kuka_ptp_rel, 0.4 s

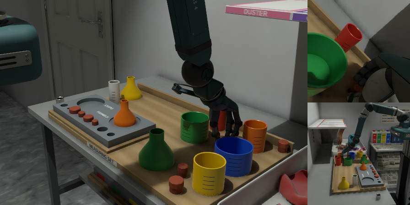R joints 9 69 96 -22 -8, 625 -84 50, -1 -8 -100, 100 -6 0, 28, tips 15 25 124, 21 69 125, 4 68 125. Torso joints 842. Base. Camera -62 -587 477, 61 71 -37, 76 -65 1

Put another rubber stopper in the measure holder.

GRIP(15.9)
SET_thumb({thumb_x 0.0, thumb_y 2.7, thumb_z 0.0})
SET_index({index_x 0.0, index_y -5.3, index_z 0.0})
SET_middle({middle_x 0.0, middle_y -6.7, middle_z 0.1})
